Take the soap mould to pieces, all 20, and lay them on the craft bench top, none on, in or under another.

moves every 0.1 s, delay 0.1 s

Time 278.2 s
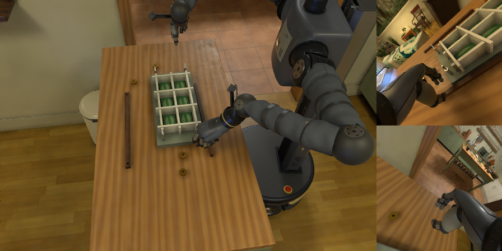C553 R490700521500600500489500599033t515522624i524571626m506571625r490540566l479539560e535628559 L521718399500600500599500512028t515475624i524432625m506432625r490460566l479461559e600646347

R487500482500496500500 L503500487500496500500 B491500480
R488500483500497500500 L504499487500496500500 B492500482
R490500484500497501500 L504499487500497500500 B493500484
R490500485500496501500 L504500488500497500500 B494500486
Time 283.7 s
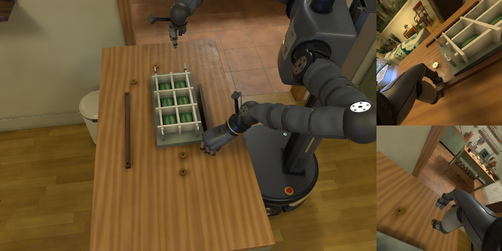C553 R489700516500600500487500599033t515522624i524571626m506571625r490540566l479539560e543633550 L525722393500600500599500516006t514466624i523445626m507445625r490459557l479460552e603632353

L518501473t504478492m498509496r500498499l500499499
L518502472500501500500
L516504474
L513505478
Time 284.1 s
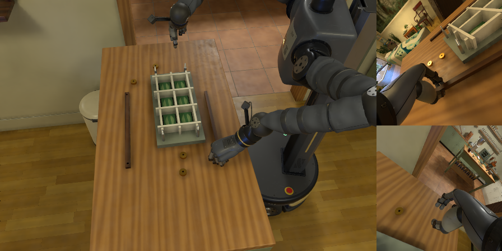C553 R489700516500600500487500599033t515522624i524571626m506571625r490540566l479539560e543633550 L533723382500600500599500514006t514466624i523445626m506445625r490457556l478458551e612623358

L510506484
L506506490
L502505495
L500503499
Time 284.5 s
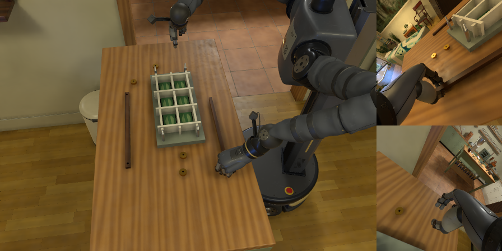C553 R489700516500600500487500599033t515522624i524571626m506571625r490540566l479539560e543633550 L537725375500600500599500514006t514466624i523445626m506445625r490457556l478458551e617622359

L500502501
hold
hold
Lt504483494i498510496m500507497
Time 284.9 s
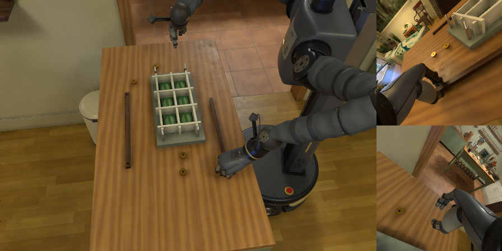C553 R489700516500600500487500599033t515522624i524571626m506571625r490540566l479539560e543633550 L537726374500600500599500514006t514466624i523445626m506445625r490457556l478458551e616623359

L501499500t501494499i499504499m500502499
L501498500t500501500i500499500m500499500
L500496500t500502500i500498500m499498500
L499489502500501500500t500503500i500497500m500497500
L498481504500502500500t500503500i500496500m500496500
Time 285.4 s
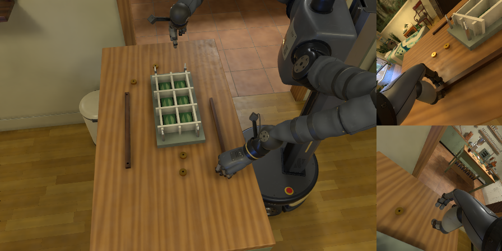C553 R489700516500600500487500599033t515522624i524571626m506571625r490540566l479539560e543633550 L537725374500600500599500514010t514469625i523443626m506443625r490457556l478458551e617621359

L494474508499510500500t500510500i500486500m500487500r500502504l500502504
L487470515500520500500t501507500r500501504l500501503
L479472524500529500500i500491499r500502507l501502506
L473475533500535500500l501500503
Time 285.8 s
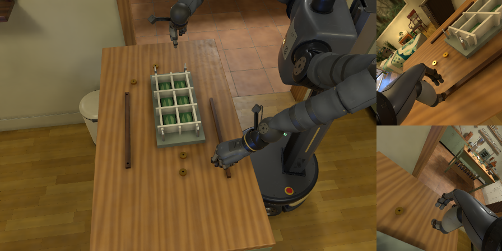C553 R489699516500600500487500599033t515522624i524571626m506571625r490540566l479539560e543633550 L534714378500600500600500498029t514476625i523432626m506432625r490459559l478460553e610606370

L470479537501538500500r500500503l500500503e458482526
L469482538501539500500r500500502l500500502e468499508
L469487538501539500500r500500502e472510494
L469492540501539501500e469519485
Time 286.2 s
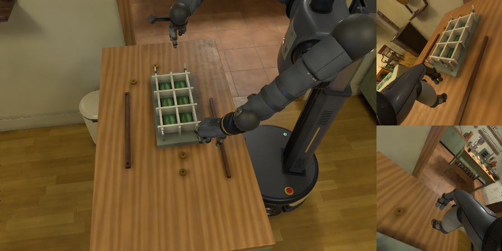C553 R489700516500600500487500599033t515522624i524571626m506571625r490540566l479539560e543633550 L521705394501600499583499444033t515477624i523429625m506430625r490459564l478460557e591597382

L467496539501538501500r500500501l500500501e465528480
L467500536501537500500r500500501e460535480
L473508527501532501500e460534487
L481514517501525501500l501501501e465526496
